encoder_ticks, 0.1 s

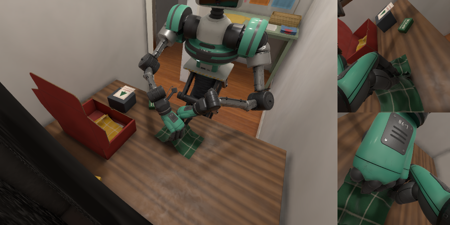R joints 59 11 -52 73 68 -72 -39, 533 64 69, 1 0 -100, 15 99 0, 0, tips 16 36 125, 21 51 126, 5 49 125, -13 47 121, -28 49 109. L joints 36 30 -33 105 67 -83 -40, 448 63 70, 1 0 -100, -14 99 0, 0, tips 14 -38 125, 22 -52 126, 4 -50 126, -13 -48 122, -27 -49 109. Torso joints 260. Base. Camera 981 262 694, -63 -34 -70, -50 86 4
2718,2172,1457,2877,2817,1227,1609,0,16,36,125,21,51,126,5,49,125,-13,47,121,-28,49,109,2454,2387,1671,3248,2808,1105,1597,0,14,-38,125,22,-52,126,4,-50,126,-13,-48,122,-27,-49,109,260,0,0,2048

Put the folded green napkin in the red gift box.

2725,2172,1460,2883,2819,1218,1616,0,16,48,121,20,43,123,5,46,123,-13,47,121,-28,49,109,2463,2387,1674,3253,2813,1094,1607,0,16,-52,121,21,-44,123,4,-45,124,-12,-48,122,-28,-49,109,260,0,0,2048
